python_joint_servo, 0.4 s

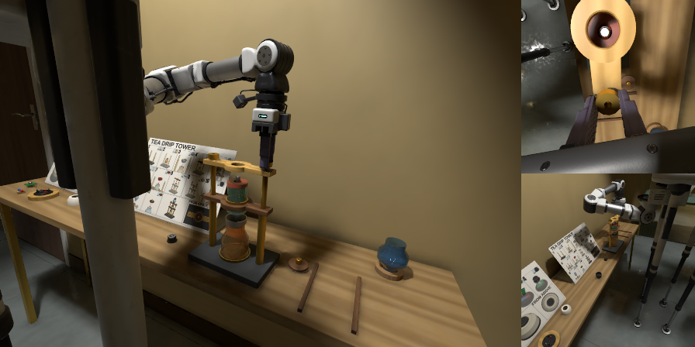R joints -24 100 71 134 70 97 -22, 472 -227 301, 0 0 -100, 100 -1 0, 27. Torso joints 658. Base. Camera -72 -369 432, 92 26 -28, 29 -96 6
arm.servo_j([-0.419, 1.742, 1.238, 2.331, 1.217, 1.693, -0.381])
arm.gripper.move(0.027)
torso.move(0.658)
base.move(0.000, 0.000, 0.000)

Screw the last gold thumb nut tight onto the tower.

arm.servo_j([-0.408, 1.717, 1.222, 2.330, 1.222, 1.721, -0.067])
arm.gripper.move(0.016)
torso.move(0.656)
